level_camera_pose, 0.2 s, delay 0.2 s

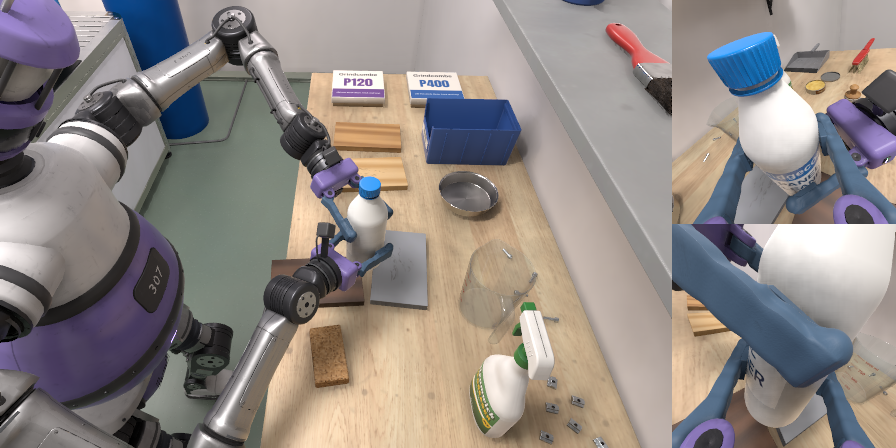R 63 623 511, 64 19 74, 76 0 -65, 72. L 58 562 503, 58 36 -73, -78 0 -62, 71. Camera 779, 0 75 66, 100 0 0
R516656378564519574576500435072 L515640376558536427422500438071

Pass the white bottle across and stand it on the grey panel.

R516656378564519574576500435055 L515641376558536427422500438087
